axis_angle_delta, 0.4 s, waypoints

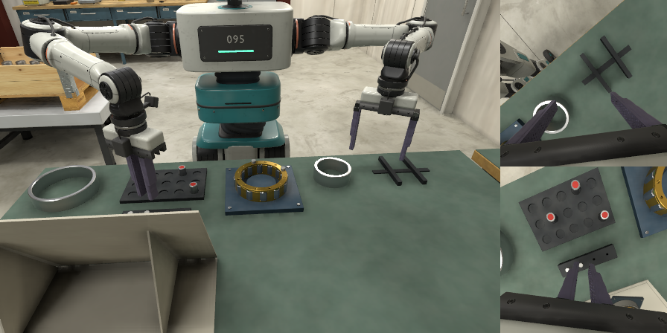R 471 -215 946, 0 0 -100, 47 88 0, 22. L 316 384 953, 0 0 -100, 47 88 0, 122. Base. Camera 1078 24 1405, -84 1 -55, 2 100 -2

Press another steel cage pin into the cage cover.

right position: 0.8 -1.2 -2.8; rotation: -0.77 -0.44 -0.47 0.5
left position: 0.0 0.0 -0.1
base: -0.1 0.0 0.0
